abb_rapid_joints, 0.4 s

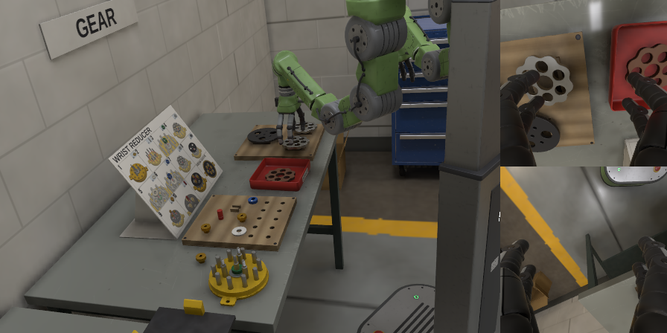R joints 31 -38 93 63 106 163 -14, 376 -373 144, 0 0 -100, 0 100 0, 126, tips 18 -74 147, 18 74 147, -18 74 147, -18 -74 147. L joints -14 2 46 70 109 161 55, 510 91 85, 0 0 -100, -38 93 0, 105, tips 19 60 147, 18 -61 147, -18 -61 147, -18 61 147. Torso joints 768. Base. Camera -619 1220 761, 70 -57 -44, -68 -73 -14
T_ROB_R: MoveAbsJ [30.7,-37.6,93.0,62.6,106.4,163.3,-14.3], vmax, fine, tool0;
T_ROB_R: g_MoveTo 126.1;
T_ROB_R: Set_thumb [18.4,-73.8,146.7];
T_ROB_R: Set_index [18.4,73.7,146.7];
T_ROB_R: Set_middle [-18.4,73.7,146.7];
T_ROB_R: Set_ring [-18.4,-73.7,146.7];
T_ROB_L: MoveAbsJ [-14.0,1.8,45.7,69.7,108.7,160.7,55.0], vmax, fine, tool0;
T_ROB_L: g_MoveTo 105.3;
T_ROB_L: Set_thumb [19.0,60.4,146.9];
T_ROB_L: Set_index [18.4,-60.9,146.8];
T_ROB_L: Set_middle [-18.4,-60.5,147.0];
T_ROB_L: Set_ring [-18.4,60.7,146.7];
Set_torso [767.9];
Set_base [0.0,0.0,0.0];

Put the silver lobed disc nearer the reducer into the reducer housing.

T_ROB_R: MoveAbsJ [30.7,-38.0,93.6,62.5,106.2,163.5,-14.5], vmax, fine, tool0;
T_ROB_L: MoveAbsJ [-18.7,20.0,25.7,67.5,119.5,148.6,100.4], vmax, fine, tool0;
T_ROB_L: g_MoveTo 105.1;
T_ROB_L: Set_thumb [19.0,60.5,146.9];
T_ROB_L: Set_index [18.4,-61.1,146.8];
T_ROB_L: Set_middle [-18.4,-60.8,146.9];
T_ROB_L: Set_ring [-18.4,60.5,146.5];
Set_torso [766.6];
